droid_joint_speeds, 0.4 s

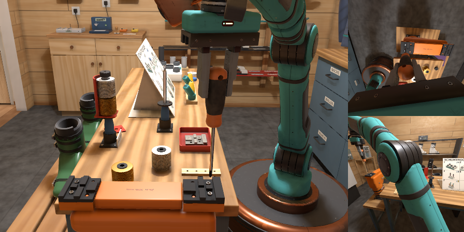R joints 12 26 46 -2 108 130, 853 -168 1142, -1 -3 -100, 61 -79 2, 31. Camera 1338 -55 1292, -87 -33 -37, -36 93 1

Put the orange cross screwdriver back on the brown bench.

[0.16, -0.48, 0.79, -0.03, -0.26, -0.04, 0.80]
